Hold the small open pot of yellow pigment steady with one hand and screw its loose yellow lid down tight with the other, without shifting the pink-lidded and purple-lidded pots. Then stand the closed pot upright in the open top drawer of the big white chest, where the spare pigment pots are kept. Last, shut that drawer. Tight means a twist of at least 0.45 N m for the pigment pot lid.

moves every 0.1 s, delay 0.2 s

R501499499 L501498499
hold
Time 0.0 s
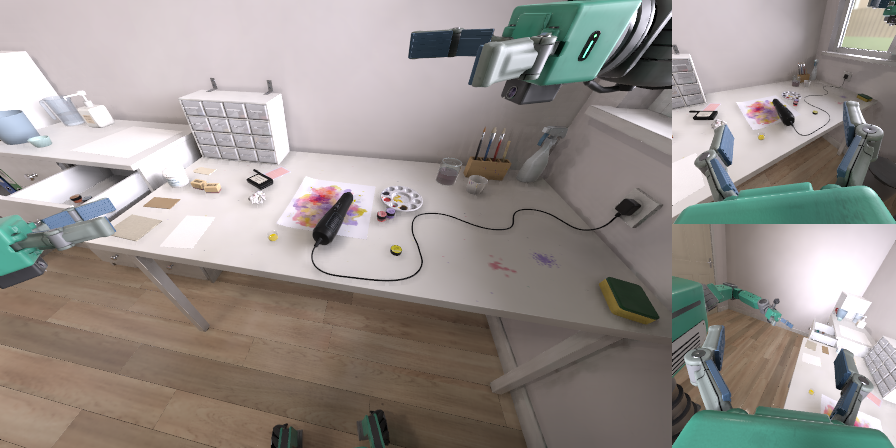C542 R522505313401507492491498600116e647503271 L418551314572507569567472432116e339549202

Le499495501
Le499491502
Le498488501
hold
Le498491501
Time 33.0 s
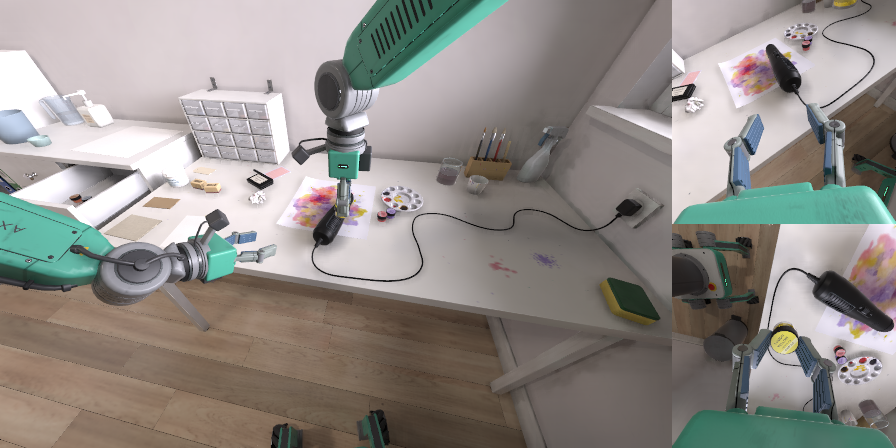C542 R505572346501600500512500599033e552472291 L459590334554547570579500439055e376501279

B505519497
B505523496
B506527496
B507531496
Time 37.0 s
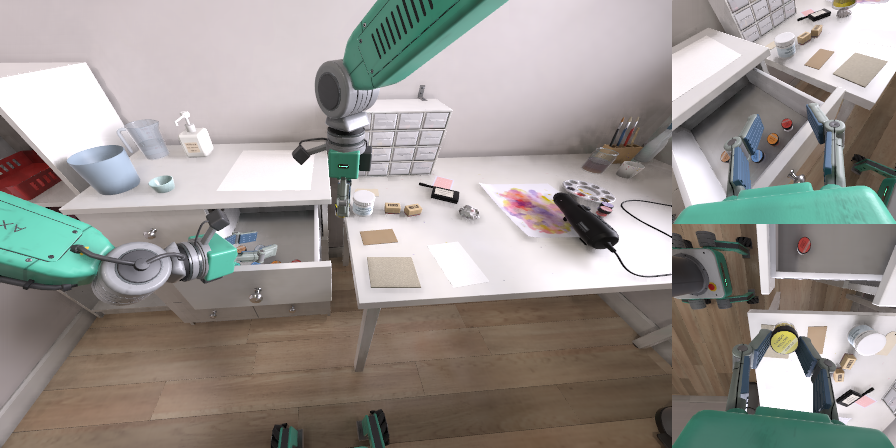C542 R505572346501600500512500599033e552472291 L460589334554547570579500439055e377501279

B511548493
B510544493
B510540494
B509536494
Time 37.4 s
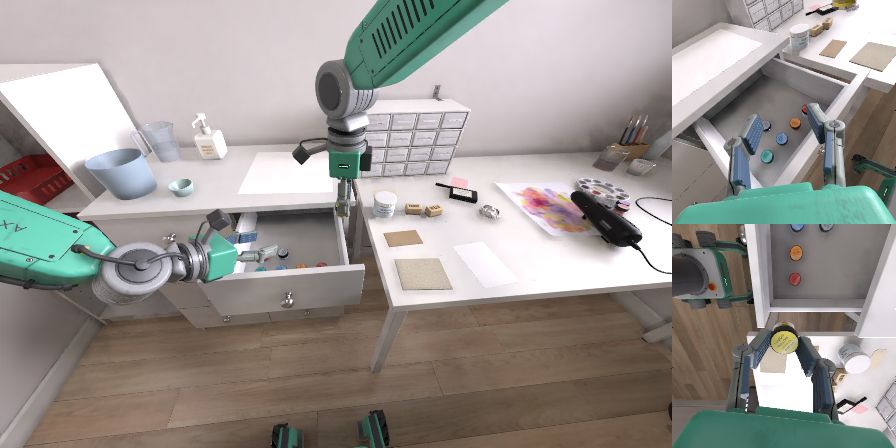C542 R505572346501600500512500599033e553472291 L460590334554547570579500439055e377501279

B508533495
B507529496
B506525496
B505521497
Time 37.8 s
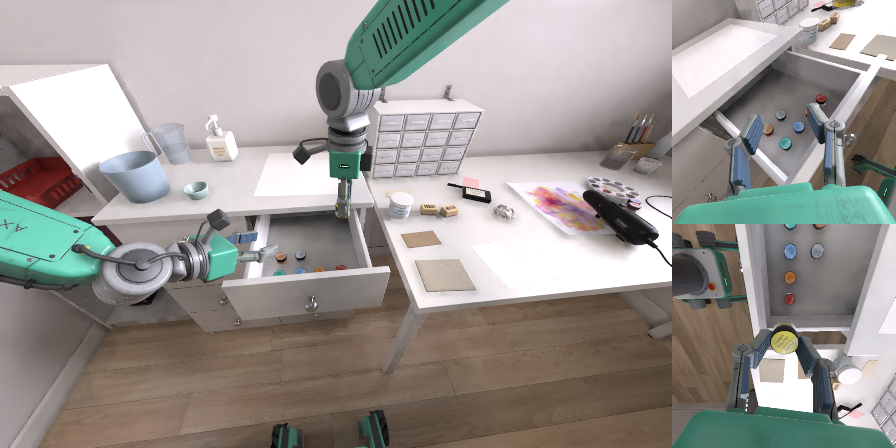C542 R505572346501600500512500599033e553472291 L460590334554547570579500439055e377501280

B504517497
B503512498
B501508499
hold
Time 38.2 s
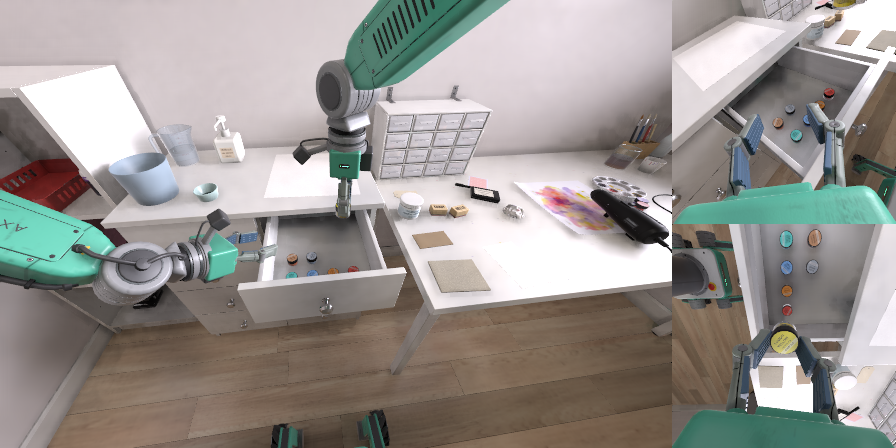C542 R505572346501600500512500599033e553472291 L460589334554547570579500439055e377501280

hold
hold
hold
hold
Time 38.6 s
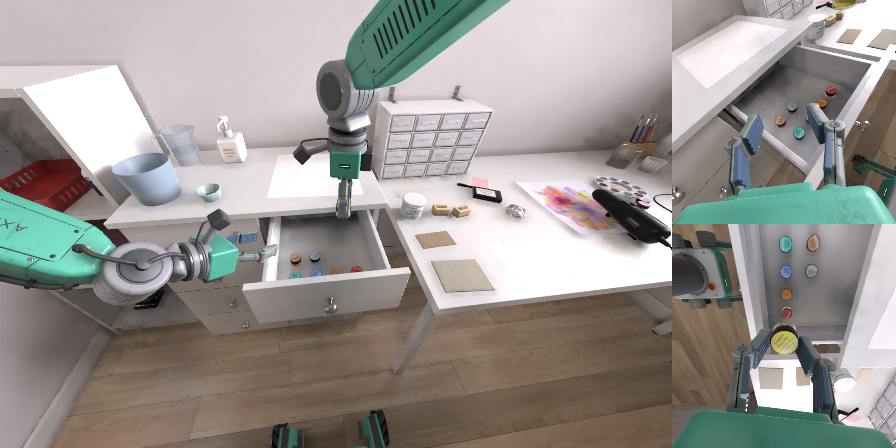C542 R505572346501600500512500599033e553472291 L460589334554547570579500439055e378501280

hold
R496503509500496500500
R493509521500491500500
R490517531500487500500
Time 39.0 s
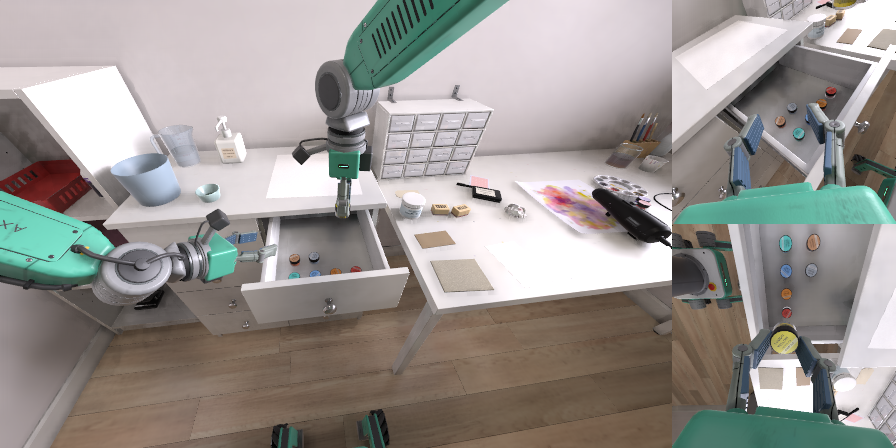C542 R505572346501600500512500599033e552472291 L459589334554547570579500439055e376501279

R488524534501486501500
R490533528501488501500
R494541520501492501500e491540525
R497547511501495500500e492537521
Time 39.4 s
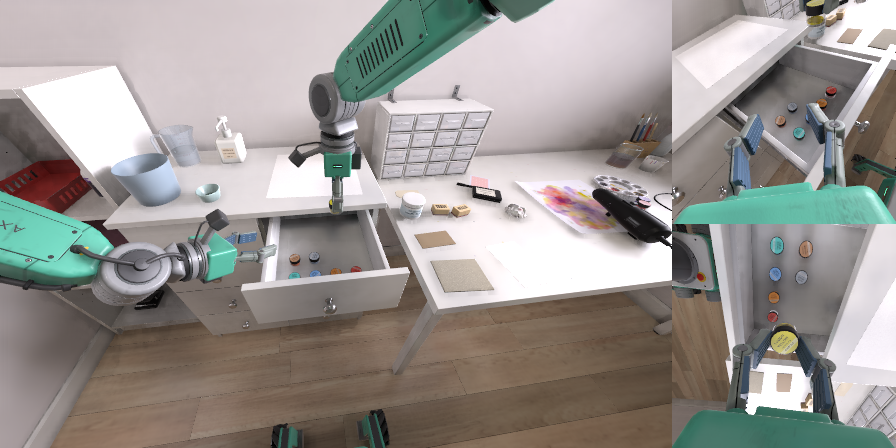C542 R500579357501600499496501600033e549483300 L459590334554547570579500439055e376501279

R499549505e492534516
R500549501
R501549499
R501549500
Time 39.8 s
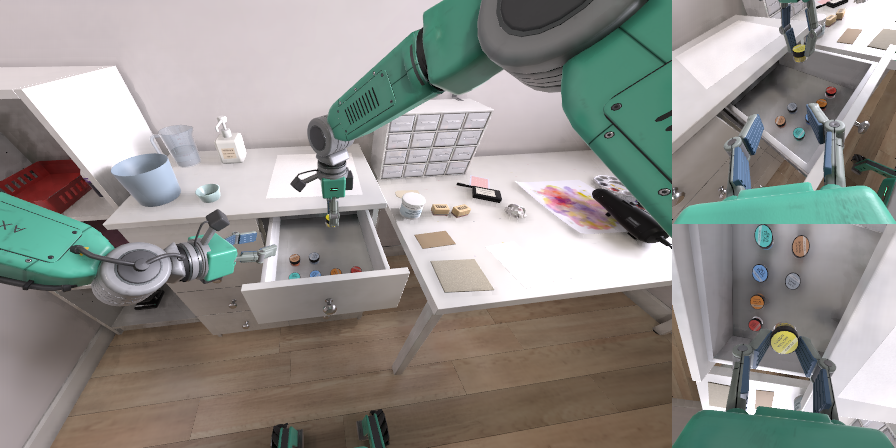C542 R498598363501600499488501599033e545498308 L459590334554547570579500439055e376501279

R501548500
R501543500
R501536500e496533508
R501527499
